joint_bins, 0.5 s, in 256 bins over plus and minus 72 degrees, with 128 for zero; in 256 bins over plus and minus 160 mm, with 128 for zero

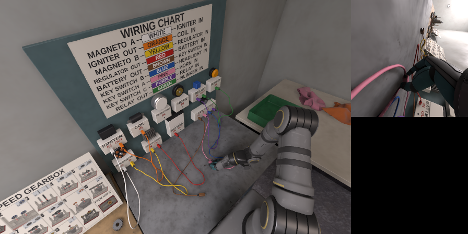R joints 59 54 9 118 -104 -53 -50, 395 -133 10, 75 -2 -66, 3 100 0, 11, tips 12 22 105, 13 56 106, 5 36 63. Torso joints 595. Base. Camera 124 252 800, 60 -40 -69, -62 -78 -8

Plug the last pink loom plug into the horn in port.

125 130 125 122 119 123 132 35 128 128 127 128 128 128 128 128 128 128 128 128 128
